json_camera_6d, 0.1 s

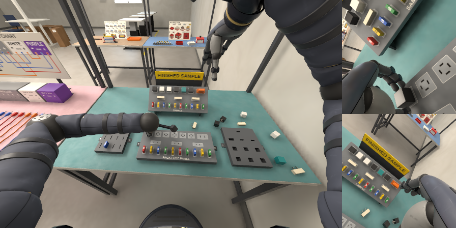R 124 -148 365, 0 71 71, 0 -71 71, 96, tips 15 -12 123, 21 106 124, 4 106 125, -13 107 122, -28 104 102. L -118 92 621, -30 67 68, -4 70 -71, 36, tips 15 -20 124, 24 -71 126, 8 -71 125, -10 -43 57, -22 -41 51. Base. Head 0 45. Camera 553, 0 -71 -71
{"right": {"position": [0.124, -0.148, 0.365], "rotation": [-1.000, -0.001, 0.001, 0.001, -0.707, 0.707], "gripper": 0.096, "thumb": [0.015, -0.012, 0.123], "index": [0.021, 0.106, 0.124], "middle": [0.004, 0.106, 0.125], "ring": [-0.013, 0.107, 0.122], "little": [-0.028, 0.104, 0.102]}, "left": {"position": [-0.118, 0.092, 0.621], "rotation": [0.954, 0.236, 0.185, -0.036, 0.702, -0.712], "gripper": 0.036, "thumb": [0.015, -0.020, 0.124], "index": [0.024, -0.071, 0.126], "middle": [0.008, -0.071, 0.125], "ring": [-0.010, -0.043, 0.057], "little": [-0.022, -0.041, 0.051]}, "base": [0.000, 0.000, 0.000], "head": [0.002, 0.786]}

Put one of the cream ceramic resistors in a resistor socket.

{"right": {"position": [0.124, -0.148, 0.365], "rotation": [-1.000, -0.001, 0.001, 0.001, -0.707, 0.707], "gripper": 0.096, "thumb": [0.015, -0.012, 0.123], "index": [0.021, 0.106, 0.124], "middle": [0.004, 0.106, 0.125], "ring": [-0.013, 0.107, 0.122], "little": [-0.028, 0.104, 0.102]}, "left": {"position": [-0.118, 0.089, 0.617], "rotation": [0.954, 0.236, 0.184, -0.036, 0.701, -0.712], "gripper": 0.039, "thumb": [0.015, -0.019, 0.124], "index": [0.024, -0.074, 0.126], "middle": [0.007, -0.074, 0.125], "ring": [-0.010, -0.041, 0.062], "little": [-0.021, -0.040, 0.055]}, "base": [0.000, 0.000, 0.000], "head": [0.001, 0.786]}
